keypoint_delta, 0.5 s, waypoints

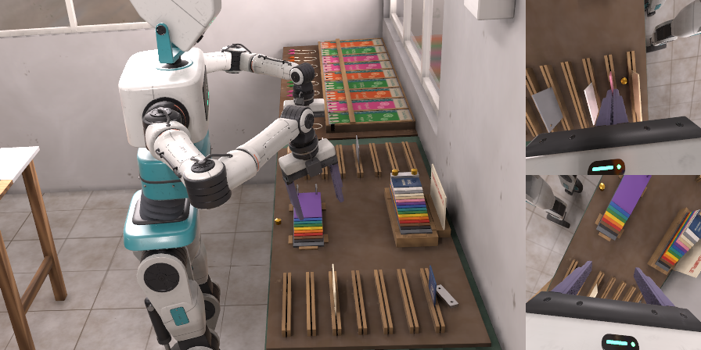R 82 848 1458, 18 97 15, 93 -22 31, 100. L 75 955 2018, 0 100 0, -100 0 5, 2. Base. Camera 1039, -3 46 89, 100 7 0

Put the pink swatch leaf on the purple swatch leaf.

R499499506502501499501499501 L504410495500500497491501499 B500500500
